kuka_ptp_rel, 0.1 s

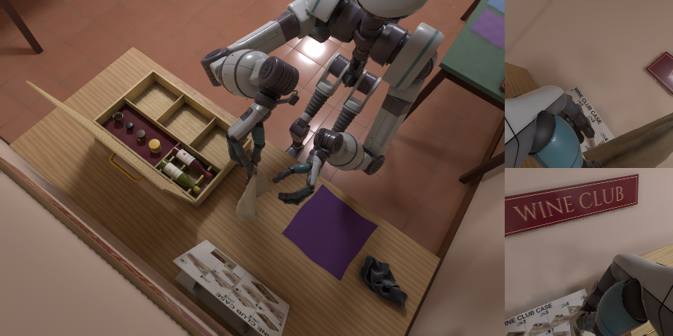R joints 100 22 -43 103 37 -103 99, 814 -10 1353, 37 52 -77, 81 -58 0, 0, tips 21 50 153, 30 64 155, 6 61 152. L joints 42 12 -21 130 -16 -69 111, 738 81 1154, 80 -58 -18, -59 -81 0, 37, tips 22 -29 153, 30 -86 155, 6 -88 154. Torso joints 481. Base. Camera 1156 166 2197, -36 -18 -91, -59 80 8

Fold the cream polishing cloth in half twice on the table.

R: PTP_REL {A1 0.10, A2 -0.05, A3 -0.01, A4 -0.03, A5 -0.01, A6 -0.05, A7 0.00}
L: PTP_REL {A1 0.97, A2 0.60, A3 -1.02, A4 -0.97, A5 -0.30, A6 0.01, A7 1.37}
L: GRIP(30.8)
L: SET_thumb({thumb_x -1.9, thumb_y 9.4, thumb_z 2.0})
L: SET_index({index_x 1.0, index_y -7.5, index_z 2.0})
L: SET_middle({middle_x -1.0, middle_y -1.6, middle_z 1.0})
